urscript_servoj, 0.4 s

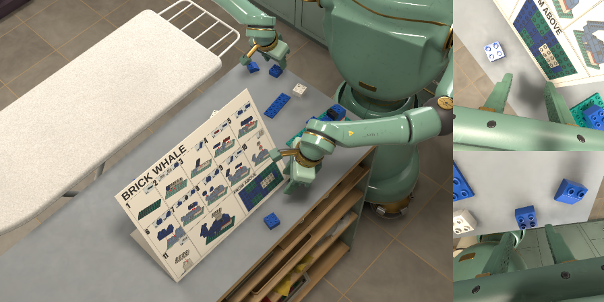R joints 123 70 -105 143 149 -111 113, 295 -257 897, -31 3 -95, -11 -99 0, 48. L joints 111 9 -89 60 123 -89 17, 663 -6 935, 17 -30 -94, -86 -50 0, 47. Torso joints 198. Base. Camera 1298 337 2179, -42 -36 -83, -54 84 -8
servoj([2.1552, 1.2291, -1.8341, 2.4915, 2.6030, -1.9300, 1.9708]) # right
rq_move(143) # right
servoj([1.9350, 0.1529, -1.5547, 1.0413, 2.1543, -1.5550, 0.3017]) # left
rq_move(145) # left
set_torso([0.198])
set_base([0.000, 0.000, 0.0000])

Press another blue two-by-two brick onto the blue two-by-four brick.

servoj([2.1549, 1.2301, -1.8342, 2.4914, 2.6031, -1.9300, 1.9698]) # right
servoj([1.9064, 0.0344, -1.6422, 0.8221, 1.9407, -1.3600, 0.6376]) # left
set_base([0.000, 0.000, 0.0001])
